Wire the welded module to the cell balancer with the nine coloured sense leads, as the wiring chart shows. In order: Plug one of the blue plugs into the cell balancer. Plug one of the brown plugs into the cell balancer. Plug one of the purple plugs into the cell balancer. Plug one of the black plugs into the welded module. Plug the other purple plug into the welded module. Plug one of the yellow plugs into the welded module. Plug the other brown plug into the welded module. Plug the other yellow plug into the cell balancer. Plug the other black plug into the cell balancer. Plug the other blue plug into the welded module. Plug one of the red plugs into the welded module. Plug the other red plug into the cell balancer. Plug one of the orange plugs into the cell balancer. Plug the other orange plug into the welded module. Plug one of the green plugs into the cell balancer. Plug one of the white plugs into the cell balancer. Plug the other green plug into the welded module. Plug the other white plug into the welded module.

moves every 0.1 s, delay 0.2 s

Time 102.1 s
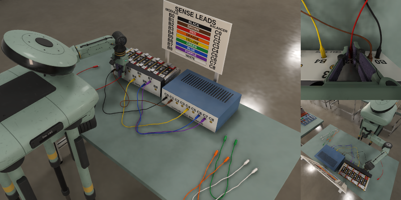C542 R458771612500600500419500559010e384718561

hold
hold
R500500500500500500514
R500500500500500500512
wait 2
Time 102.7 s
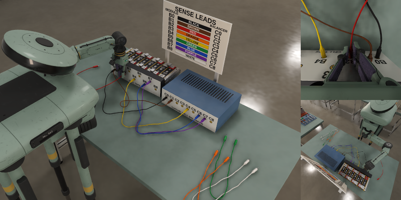C542 R458771612500600500419500559014e384718561

hold
hold
R500492500e501494499
R500476500e503485497
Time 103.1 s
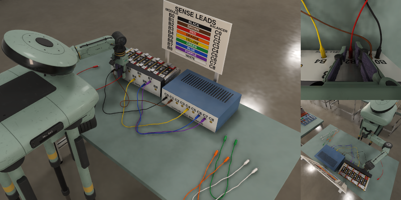C542 R458771612500600500419500559022e384718561

R497461502e504480496
R492454506e504480495
R481463514e501485495
R469480524e497495496
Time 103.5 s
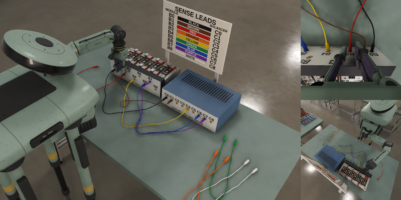C542 R456756613500600500419500559022e385710559

R460497532500502500500e493504498
R458508534500507500500e493509500
R458512533500512500500e494511501
R457514532501516501500e496512502
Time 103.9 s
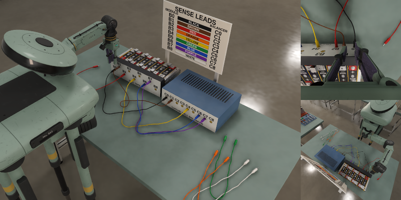C542 R441752625501600500422501563022e383711558

R457514532501518501500e498512503
R457515533501519500500e502513506
R459517533501518500500e506512507
R462521531501517501500e509512508
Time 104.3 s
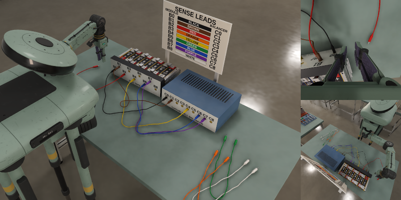C542 R422758639501600499440501580022e383716560

R471521524501513501500
R480521515501507501500
R490516508501503501500
R496507503
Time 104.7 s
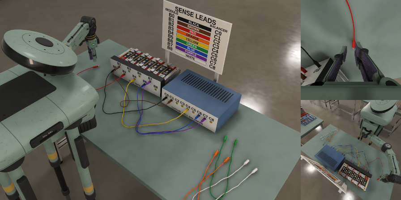C542 R409766648501600499456501590022e386721563

hold
hold
hold
R501515500
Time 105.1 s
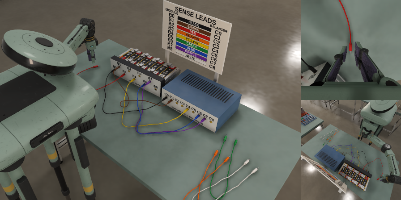C542 R408768649500600500457500590022e386722563

R501529500
R500532501
R500524501e497509500
R500513500
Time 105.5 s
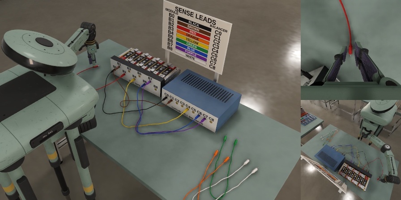C542 R408777649500600500457500590022e384727563

hold
hold
R500502500500500500478
hold
hold
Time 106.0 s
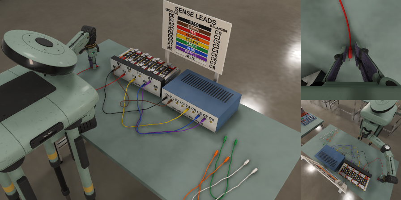C542 R408780649500600500457500590022e384728563

R500502500
hold
hold
hold
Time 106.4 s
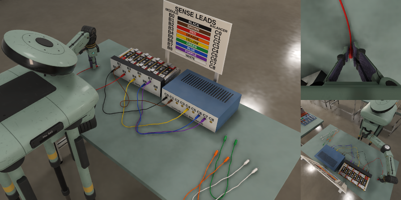C542 R408780649500600500457500590011e384728563

hold
hold
hold
R500486498
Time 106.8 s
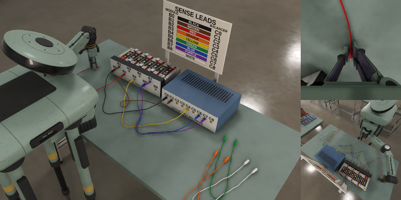C542 R408780649500600500457500590010e383728563

R502470494
R506458483500499500500
R510459470500498500500e481477485
R513471459500497500500e473481480
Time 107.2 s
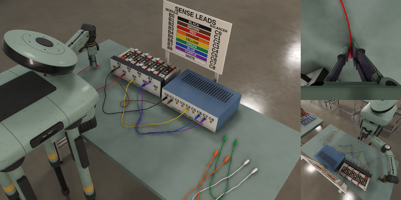C542 R409775648500600500457500590010e383725562

R516483451499496500500e471489478
R518492449498496499500e473493478
R521496446498496499500e475494478
R524497447498496499500e481495482
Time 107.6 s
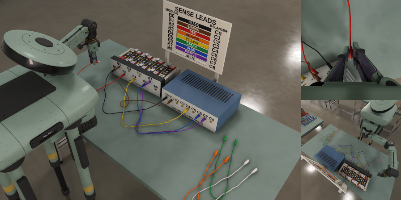C542 R415761629499600502452498588010e369717551

R527498450499496499500e487495486
R530498452499496499500e492494490
R533498454498495500500e498493495
R536498456498495500500e503492500
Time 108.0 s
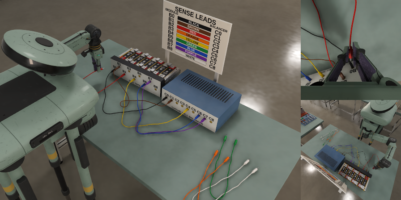C542 R425760610500600502448498585010e364715545

R538498459499496499500e507491503
R540498461499496499500e511490506
R542499463499496500500e517489510
R545499463499496499500e521488513
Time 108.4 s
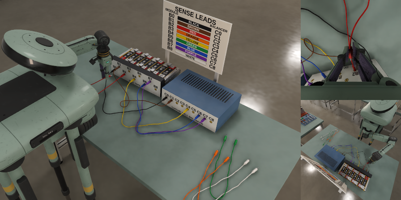C542 R442759590500600501442499581010e365710544

R545498463499495499500e524487514
R544497464499495499500e527496519
R545498464499496500500e532503523
R543499465500496500500
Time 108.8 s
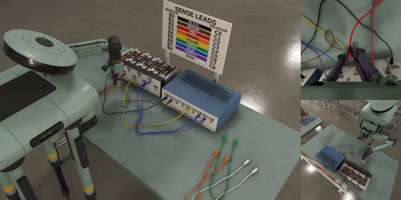C542 R461758574500600500436499577010e376706551

R543498464500496499500e538499520
R543498464500496499500e542503521
R544499465499496499500e546502519
R545498467499496499500e550505518
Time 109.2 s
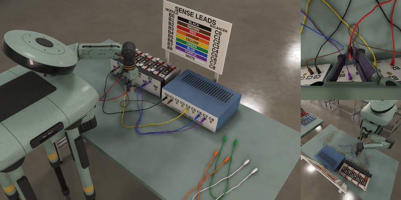C542 R480757559500600501432499573010e393706560

R545497469500496499500e553502513
R547499470500496500500e554493506
R548499474500496500500e556499505
R550498481500496499500e557510505
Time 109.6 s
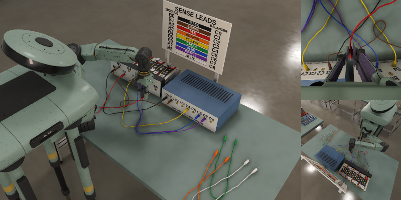C542 R500757545500600500427499569010e416705566

R551501489500496499500e553508500
R548512495e546506497
R541522498500499499500e536509497
R525526500
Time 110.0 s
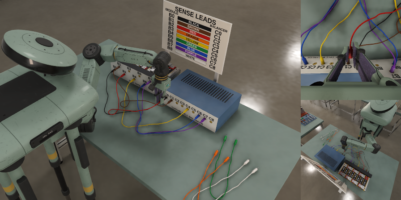C542 R518757539499600500424499565010e434707567

R510523502
R502513501
hold
hold
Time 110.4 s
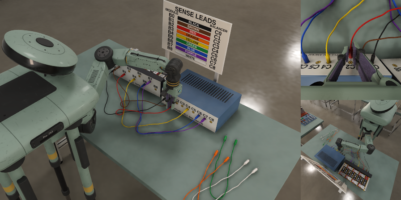C542 R530767539500600500423500564010e445712567

hold
R502499503500499500500
R505498505
R507499507500499500500
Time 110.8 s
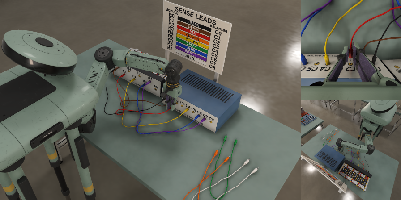C542 R530767539500600500423500564010e445712567

R508500508
R508500509
R508500509
R506500507501500499500
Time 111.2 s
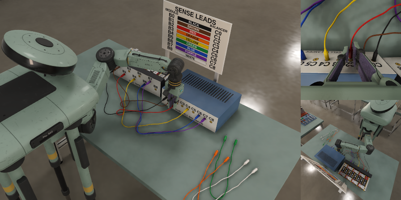C542 R533767542499600499422500563010e447713567

hold
R501500501
R500500500
R499500500e497496500
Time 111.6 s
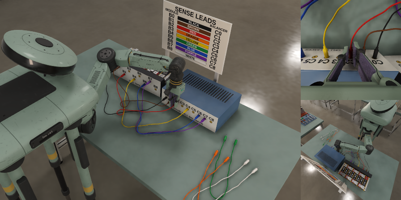C542 R534767543500600500422500563010e448713567

hold
hold
hold
hold
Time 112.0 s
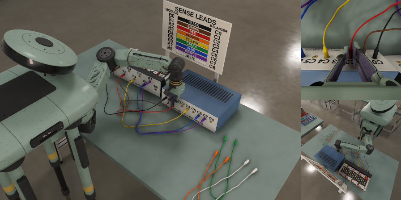C542 R534767543500600500422500563010e447712567

R500500500500500500514
R500500500500500500512
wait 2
R500497499
R503487493
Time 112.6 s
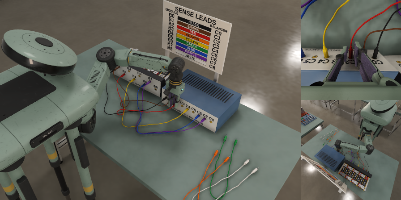C542 R534767543500600500422500563022e447712567

R509477486
R517478473500499500500
R524485461500498500500e532487483
R528494456500497500500e537490480
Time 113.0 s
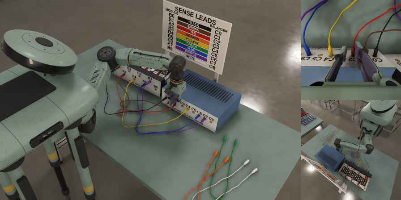C542 R537760539500600500422500563022e452709564

R529499455500497500500e538495479
R529503456500497500500e540499477
R529504455e539500475
R528504456500498499500e536501474
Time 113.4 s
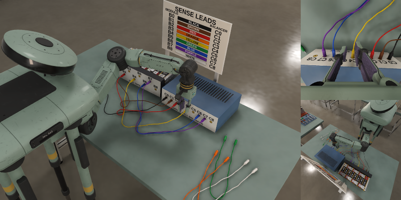C542 R549758520500600500420500560022e469706555

R528504457500497499500e535502472
R528503456500497499500e534502470
R528503453500497500500e534503466
R527503453e531504464
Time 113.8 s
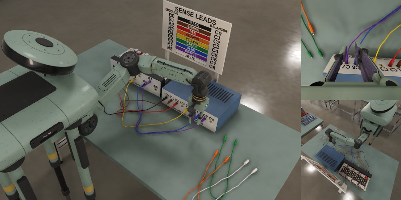C542 R562760502500600500417499556022e485707543

R526505456500498499500e529505463
R526508458500498499500e527508463
R524512463500498499500e523510466
R517515474e515510477
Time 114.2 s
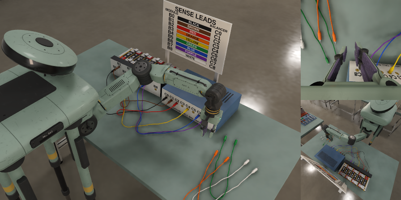C542 R574761482499600501415499553022e499709527

R510514485e508508488
R504509494
R501504499
hold
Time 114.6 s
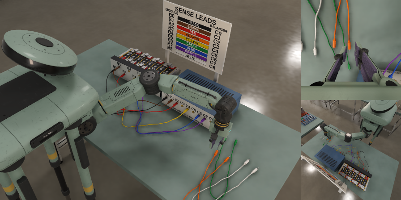C542 R580767472500600501415499552022e504713519

hold
R500514500499499500500
R501528500499498500500
R501531500
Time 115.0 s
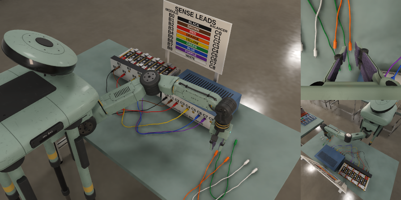C542 R580768472500600500415500552022e504714520

R501524500500499500500
R501513500e500504501
hold
R500502501500500500478
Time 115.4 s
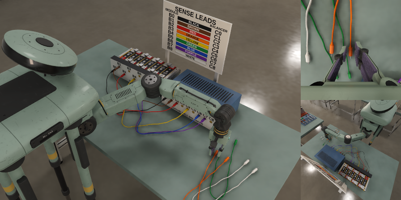C542 R581779472500600500414500550022e505719521

hold
hold
hold
hold
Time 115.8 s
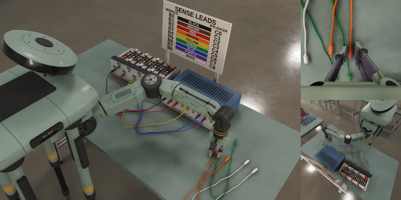C542 R581780472500600500414500550013e505718521

hold
hold
hold
hold
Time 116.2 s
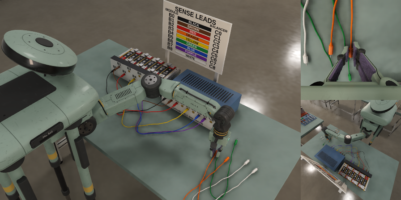C542 R581780472500600500414500550011e505718521

hold
R497487502
R492473505
R482466513500501500500e485479517
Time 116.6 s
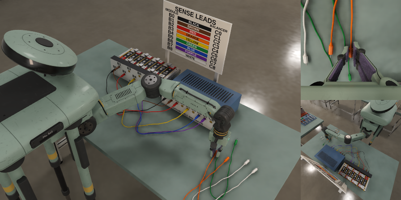C542 R581779472500600500414500550011e504718522

R472469521500502500500e477478528
R464476528500503501500e471482536
R461485530500503501500e468487538
R460491532500503501500e468498539
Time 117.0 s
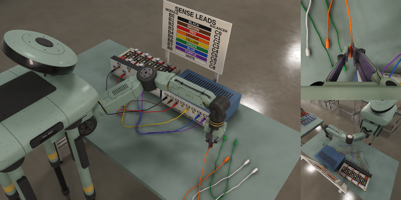C542 R572766479501600500415501552011e495709532

R461494534500503502500e468508539
R463495538500503502500
R466495540500503501500
R470494542500504501500
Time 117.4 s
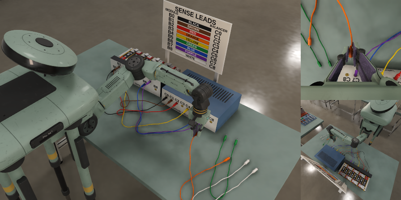C542 R557762490501600500417501556011e484709545

R474494546500504501500e463501525
R481496549500503501500e465501521
R486497551500503501500e468503518
R489503549
